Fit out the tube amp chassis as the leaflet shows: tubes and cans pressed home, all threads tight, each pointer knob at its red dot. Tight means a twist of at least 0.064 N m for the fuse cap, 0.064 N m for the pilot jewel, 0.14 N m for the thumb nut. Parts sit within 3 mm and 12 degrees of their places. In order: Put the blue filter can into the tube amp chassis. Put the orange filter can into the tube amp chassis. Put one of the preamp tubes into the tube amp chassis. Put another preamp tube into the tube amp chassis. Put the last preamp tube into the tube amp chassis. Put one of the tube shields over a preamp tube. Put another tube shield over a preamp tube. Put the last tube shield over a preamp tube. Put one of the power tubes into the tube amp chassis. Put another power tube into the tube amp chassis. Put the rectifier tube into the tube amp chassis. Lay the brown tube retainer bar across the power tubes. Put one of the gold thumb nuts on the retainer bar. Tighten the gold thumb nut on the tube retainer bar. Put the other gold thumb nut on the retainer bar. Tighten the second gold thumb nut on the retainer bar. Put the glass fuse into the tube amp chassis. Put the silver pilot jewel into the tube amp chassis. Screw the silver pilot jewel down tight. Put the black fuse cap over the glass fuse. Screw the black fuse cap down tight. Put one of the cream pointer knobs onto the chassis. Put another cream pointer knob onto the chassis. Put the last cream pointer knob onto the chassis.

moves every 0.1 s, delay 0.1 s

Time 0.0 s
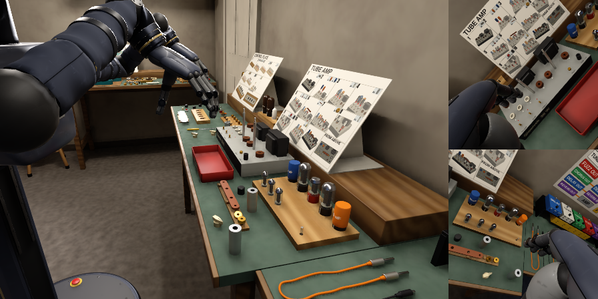C523 R479539401500600500600500494096t515488623i521606624m504606625r487607622l472604602e439521329 L466542516500600500400500506096t515512623i521394624m504394625r487393622l472396602e390533565

hold
R500499500 L500499500
R500495500e500496500 L500495500e500496500
R500490500e500491500 L500491500e499490500
R499486500e500486500 L500486500e499485500
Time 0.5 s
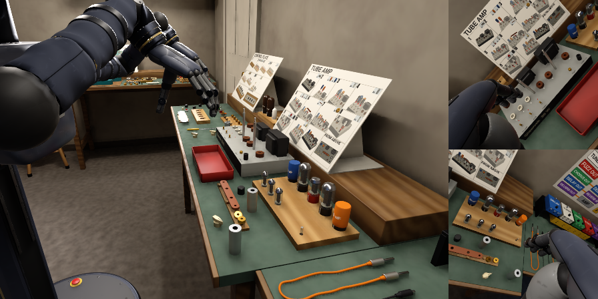C523 R479538401500600500600500494096t515488623i521606624m504606625r487607622l472604602e439521329 L466540517500600500400500506096t515512623i521394624m504394625r487393622l472396602e390533565

R499483500e500482499 L499483499e499482500
R500479500e500478499 L499479499e499478500
R500476499e500476500 L500475500e502477500
R500472499e500474501 L500471500e508482498
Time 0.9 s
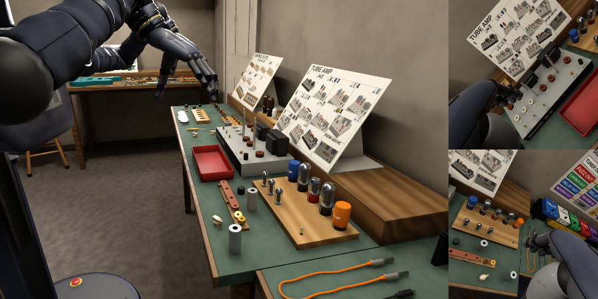C523 R479530401500600500600500494096t515488623i521606624m504606625r487607622l472604602e439513329 L466532516500600500400500506096t515512623i521394624m504394625r487393622l472396602e390525565

R500471500e500474501 L500471500e509483498
R500478500e500479501 L500479500e503482499
R500483500e500483500 L500483500e500482500
R500483500e500483500 L500483500e500483500
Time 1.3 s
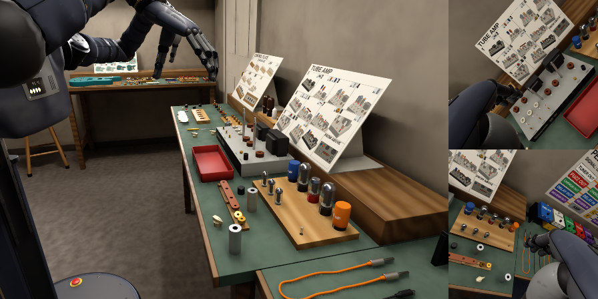C523 R479519401500600500600500494096t515488623i521606624m504606625r487607622l472604602e439502329 L466522517500600500400500506096t515512623i521394624m504394625r487393622l472396602e392517565

R500484500e500483500 L500483500e500483500
R500483500e500484500 L500483499e501484499
R500482500e500482500 L500482500e500481500
R500483500e500483500 L500482500e500482500
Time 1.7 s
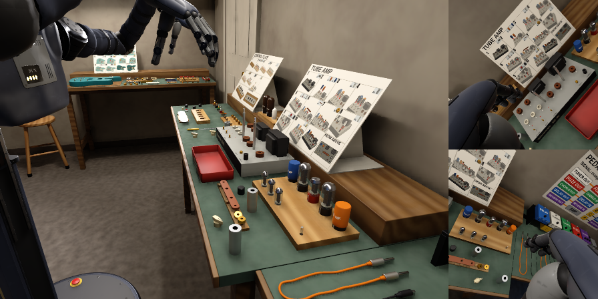C523 R479512401500600500600500494096t515488623i521606624m504606625r487607622l472604602e439495329 L466514516500600500400500506096t515512623i521394624m504394625r487393622l472396602e392510565

R499484499e500484499 L500484500e499483500
R499481500e500481500 L500481500e499480500
R500480500e500480500 L500480500e500479500
R500482500e500482500 L500481500e500481500
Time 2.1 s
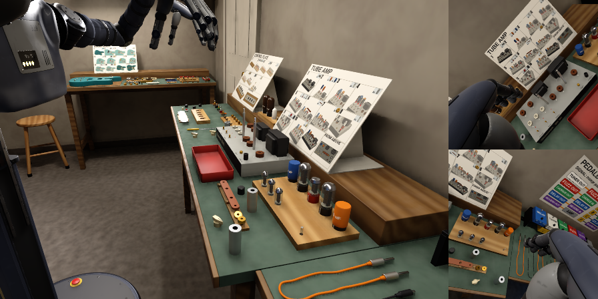C523 R478504401500600500600500494096t515488623i521606624m504606625r487607622l472604602e439488329 L466506517500600500400500506096t515512623i521394624m504394625r487393622l472396602e392502565

R500482500e500482500 L500482500e500482500
R500481500e500482500 L500482500e500482500
R500483500e500483500 L500483499e500484500
R500482500e500482500 L499481499e501483500
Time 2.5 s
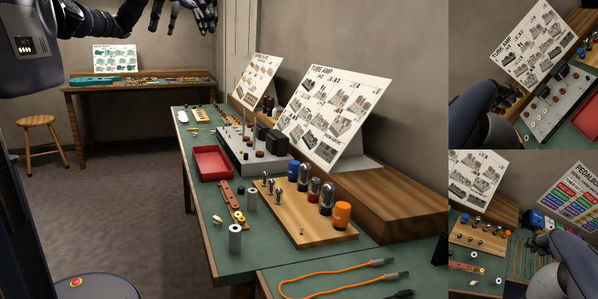C523 R479496401500600500600500494096t515488623i521606624m504606625r487607622l472604602e439480329 L466499517500600500400500506096t515512623i521394624m504394625r487393622l472396602e392494565

R500482500e500482500 L500482500e500482500
R500483499e500483500 L500483500e499482500
R500480499e500481500 L500481500e500481500
R500481500e500480500 L500480500e499480500
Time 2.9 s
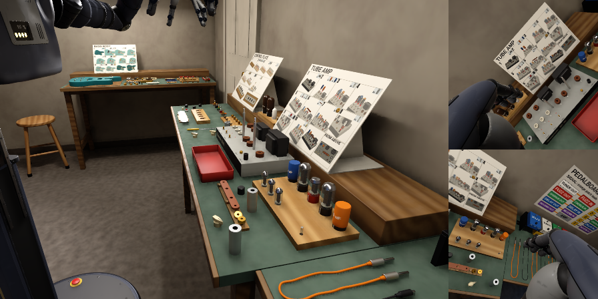C523 R479489401500600500600500494096t515488623i521606624m504606625r487607622l472604602e439472329 L466491516500600500400500506096t515512623i521394624m504394625r487393622l472396602e392487565

R499479500e500479500 L500479500e499479500
R499478500e500478500 L500478499e499477500
R500476500e500477500 L500476500e500477500
R500478500e500477500 L499477500e499477500
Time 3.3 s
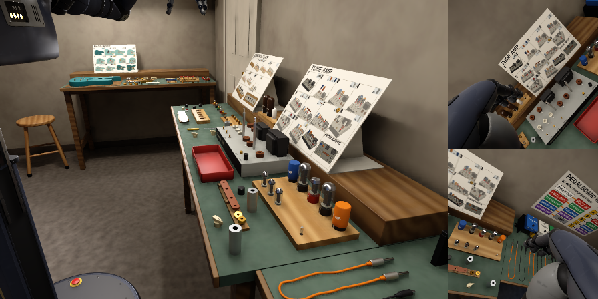C523 R479479401500600500600500494096t515488623i521606624m504606625r487607622l472604602e439463329 L466482516500600500400500506096t515512623i521394624m504394625r487393622l472396602e392478565

R500480500e500479499 L500481500e495474501
R500485500e499481498 L500485500e491472502
R499489500e499487499 L499489500e493481501
R499493499 L499493499e499490500
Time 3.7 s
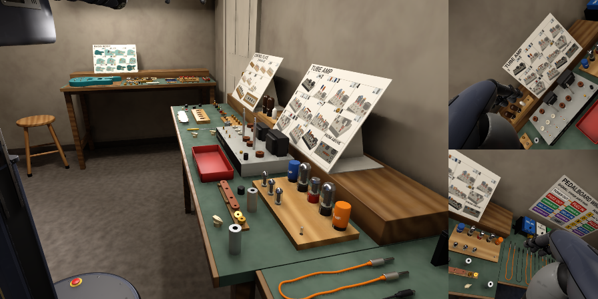C523 R479472401500600500600500494096t515488623i521606624m504606625r487607622l472604602e439454329 L466474517500600500400500506096t515512623i521394624m504394625r487393622l472396602e390467565

Le500497500
R501499500
hold
hold
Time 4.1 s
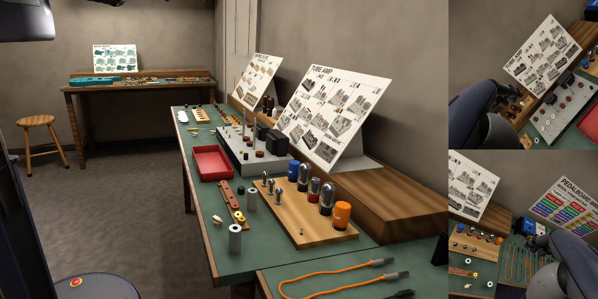C523 R479471401500600500600500494096t515488623i521606624m504606625r487607622l472604602e439452328 L466473516500600500400500506096t515512623i521394624m504394625r487393622l472396602e390464565

hold
hold
R499500501501500500500
R498502503503500502500
R496504506506500503500e498500497
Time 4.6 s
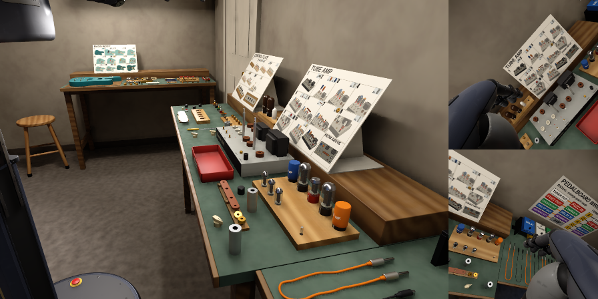C523 R478471401500600500600500494096t515488623i521606624m504606625r487607622l472604602e439452328 L466473516500600500400500506096t515512623i521394624m504394625r487393622l472396602e390464565

R494505508509500505500e496499494
R490505511511500506500e495498493
R487505513514500508500e494498492
R485505516517501510500e493498491
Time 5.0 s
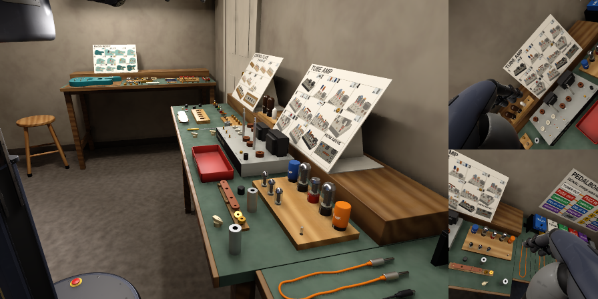C523 R475473405493599512600508495096t515488623i521606624m504606625r487607622l472604602e437452327 L466473516500600500400500506096t515512623i521394624m504394625r487393622l472396602e390464565

R483503518520503513500e492500489
R479501520522504516500e491500488
R477497521525506518500e489500486
R475492521527508521500e488501485
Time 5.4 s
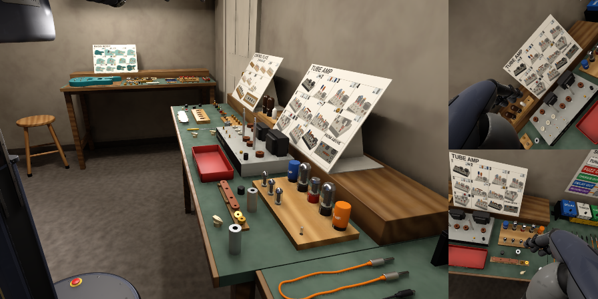C523 R467474414476589539596527496096t515488623i521606624m504606625r487607622l472604602e434452322 L466473516500600500400500506096t515512623i521394624m504394625r487393622l472396602e390465565

R475486521529510525500e487500485
R476479520530512529500e486500484
R480472517532515532500e483500482
R486465514533517535500e482500482
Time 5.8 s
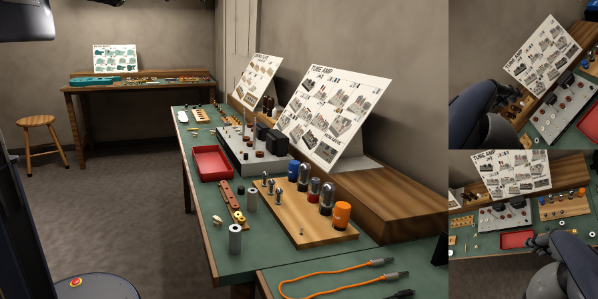C523 R456467425459553575580560501096t515488623i521606624m504606625r487607622l472604602e429452316 L466473516500600500400500506096t515512623i521394624m504394625r487393622l472396602e390464565

R494459509534519538500e482502483
R502456502534521542500e481503483
R512455493535523545500e479502483
R523456484535524547500e478502483
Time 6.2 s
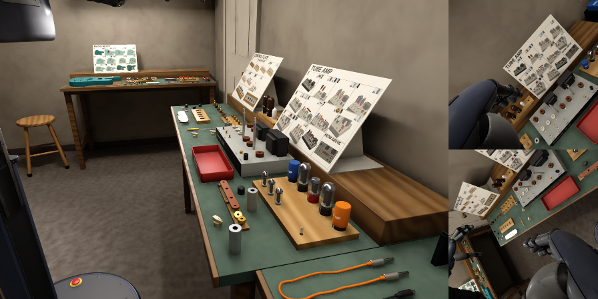C523 R453448430473489595539589522096t515488623i521606624m504606625r487607622l472604602e421452309 L466473516500600500400500506096t515512623i521394624m504394625r487393622l472396602e390465565

R533461474536524549500e478501485
R540469464537525551500e477503485 L500500500
R546480455537526552500e476503485
R547494447537526551500e477505487
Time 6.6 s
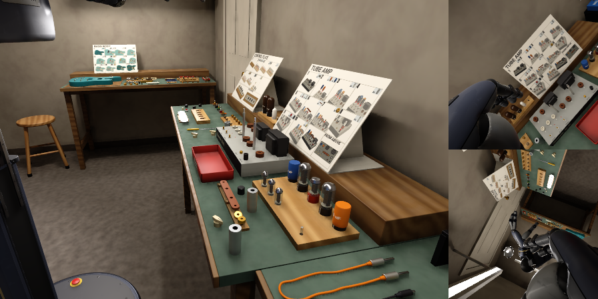C523 R469429419533443575491577563096t515488623i521606624m504606625r487607622l472604602e412452302 L466473516500600500400500506096t515512623i521394624m504394625r487393622l472396602e390464565

R546507440538526550500e476505487
R541521436538526549500e476505488
R533533434537527548500
R523545434536528547500
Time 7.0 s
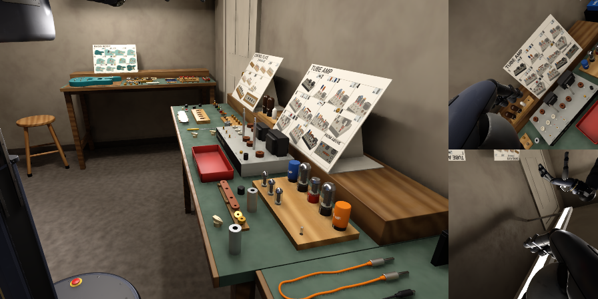C523 R491432392591465521484518597096t515488623i521606624m504606625r487607622l472604602e402454296 L466473516500600500400500506096t515512623i521394624m504394625r487393622l472396602e389464565

R512552437535528544500
R501557442534528542500
R490559448532529540500e478500494
R480558455530529538500e480499495
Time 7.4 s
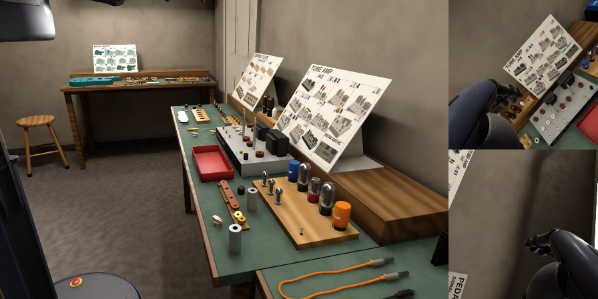C523 R497456364593531480530470591096t515488623i521606624m504606625r487607622l472604602e392456293 L466473516500600500400500506096t515512623i521394624m504394625r487393622l472396602e389464565

R474554462529529535500e482501496
R469550470528528532500e484500498
R468542477525527528500e486499498
R470533483521525524500e490499499
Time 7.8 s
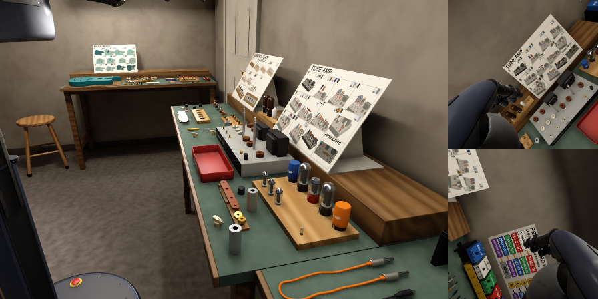C523 R485482346551582474579467552096t515488623i521606624m504606625r487607622l472604602e383456291 L466473516500600500400500506096t515512623i521394624m504394625r487393622l472396602e390464565

R473526488518522520500e493500500
R477520492515520517500e494499499
R480516494512517514500e494499499
R484512496510514511500
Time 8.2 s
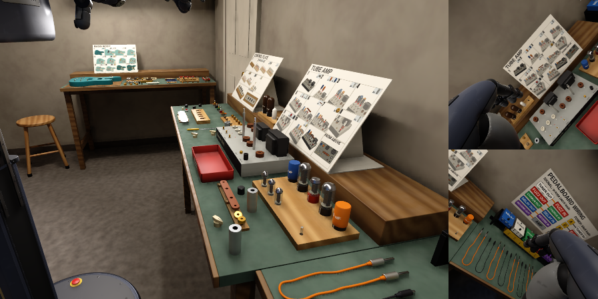C523 R472495341516598489598486514096t515488623i521606624m504606625r487607622l472604602e379456290 L466473516500600500400500506096t515512623i521394624m504394625r487393622l472396602e390464565

R487509497507511509500
R490506497505508507500
R494504499503505504500
hold
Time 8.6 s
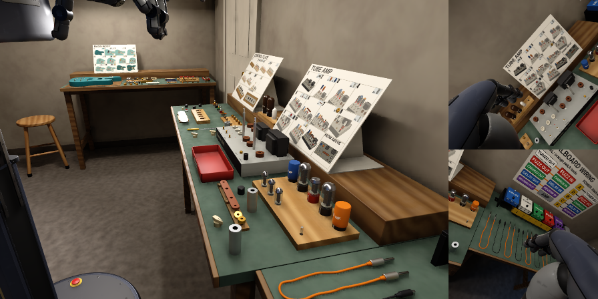C523 R465499340501600499600499496096t515488623i521606624m504606625r487607622l472604602e378456290 L466473516500600500400500506096t515512623i521394624m504394625r487393622l472396602e390464565

hold
L504515494
L509531487
R500500499 L513543481
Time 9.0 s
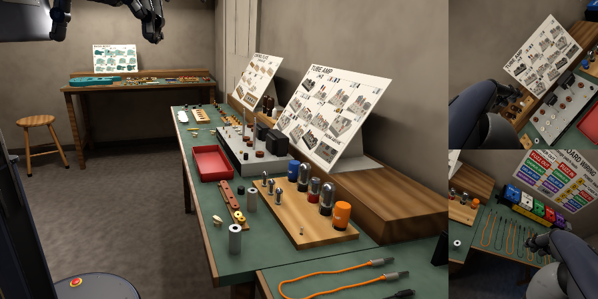C523 R465500340500600500600500494096t515488623i521606624m504606625r487607622l472604602e378456290 L466475516500600500400500506096t515512623i521394624m504394625r487393622l472396602e390465565

L515548478
L514544479
L511535483
L506520490
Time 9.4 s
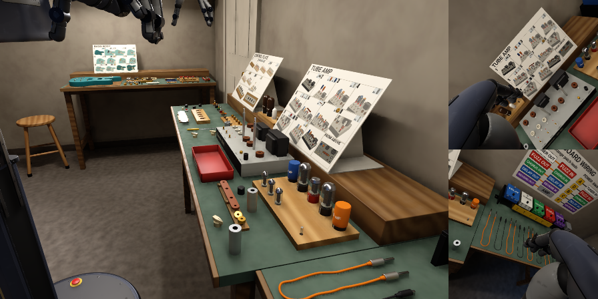C523 R465500340500600500600500494096t515488623i521606624m504606625r487607622l472604602e377456290 L472494507500600500400500506096t515512623i521394624m504394625r487393622l472396602e395475563

L501507497
hold
hold
hold
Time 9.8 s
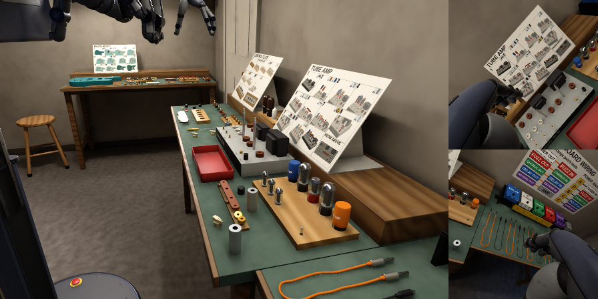C523 R465500340500600500600500494096t515488623i521606624m504606625r487607622l472604602e377456290 L474499505500600500400500506096t515512623i521394624m504394625r487393622l472396602e397479562

hold
B500500502
B500500509
B500500519
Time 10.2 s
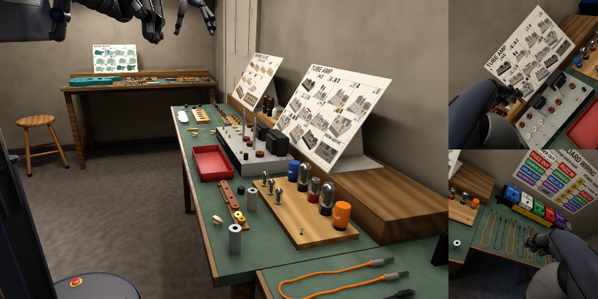C523 R465500340500600500600500494096t515488623i521606624m504606625r487607622l472604602e378456290 L474499505500600500400500506096t515512623i521394624m504394625r487393622l472396602e397479562

B500500529
R501499502 B500500538
L500500502 B500500547
R500500502 B500500555
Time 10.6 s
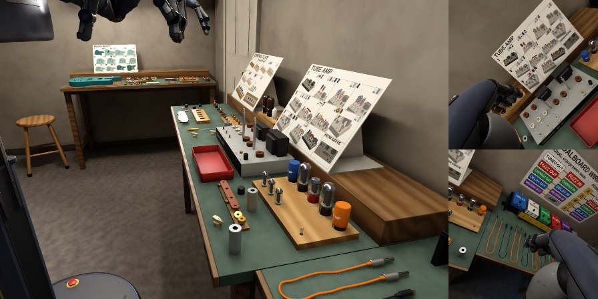C523 R471500349500600500600500502096t515488623i521606624m504606625r487607622l472604602e389456292 L467499514500600500400500498096t515512623i521394624m504394625r487393622l472396602e386479565

L499500501 B500500561
R500500501 B500500567
B500500573
L499500501 B500500577
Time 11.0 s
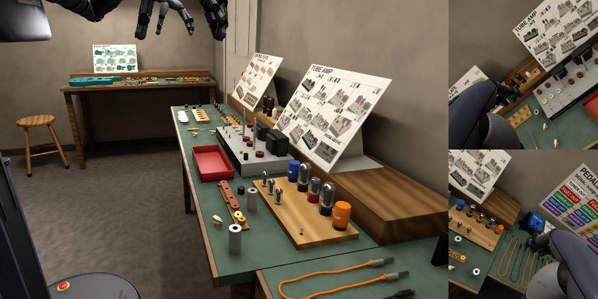C523 R484500371500600500598500520096t515488623i521606624m504606625r487607622l472604602e413456300 L450499533500600500402500480096t515512623i521394624m504394625r487393622l472396602e361478568

B500500580
B500500582
B500500582
R499499500 B500500581
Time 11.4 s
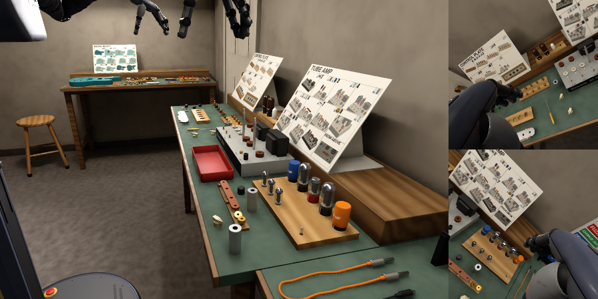C523 R494500404500600500591500542096t515488623i521606624m504606625r487607622l472604602e441456318 L423499553500600500409500458096t515512623i521394624m504394625r487393622l472396602e328478566

B500500580
B500500577
B500500572
B500500567
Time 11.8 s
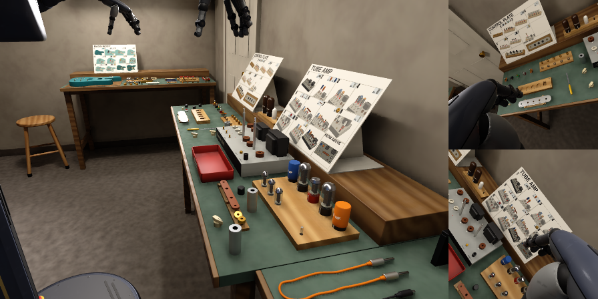C523 R496500437500600500578500563096t515488623i521606624m504606625r487607622l472604602e465456342 L392499565500600500422500437096t515512623i521394624m504394625r487393622l472396602e296478556

R500500499 B500500561
B500500553
L501500499 B500500544
B500500536
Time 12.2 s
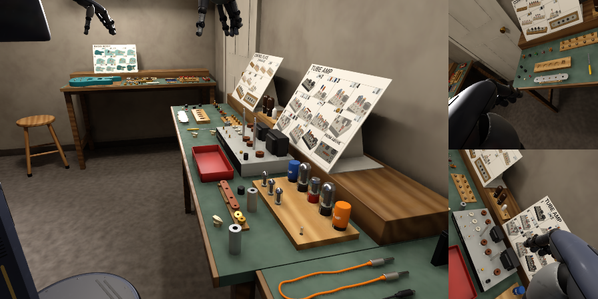C523 R492500463500600500565500576096t515488623i521606624m504606625r487607622l472604602e479456363 L366499570500600500435500424096t515512623i521394624m504394625r487393622l472396602e274478543

R501500498 B500500527
B500500517
R501500498 L502499499 B501500507
B506500502
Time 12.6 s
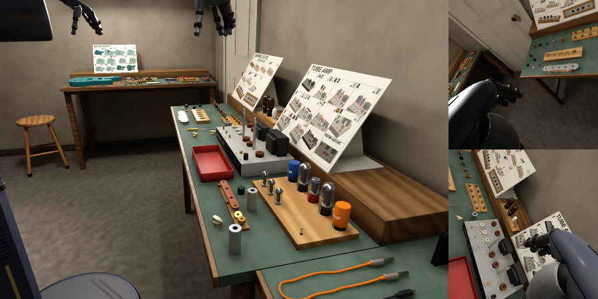C523 R489500474500600500558500581096t515488623i521606624m504606625r487607622l472604602e484456374 L354499570500600500442500419096t515512623i521394624m504394625r487393622l472396602e265478536

B518500500
B533500499
B545500499
B554500500
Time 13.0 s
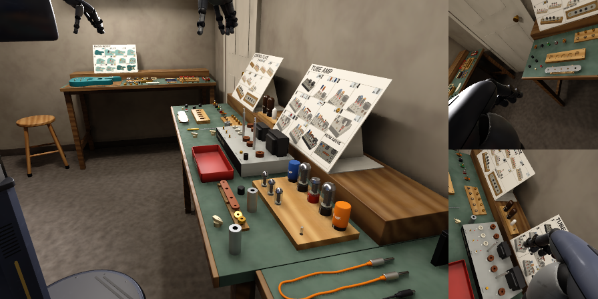C523 R492499479501600501558499581096t515488623i521606624m504606625r487607622l472604602e489456380 L357498574500600501442501419096t515512623i521394624m504394625r487393622l472396602e269479542

B560500500
B562500500
B559500500
B553500500
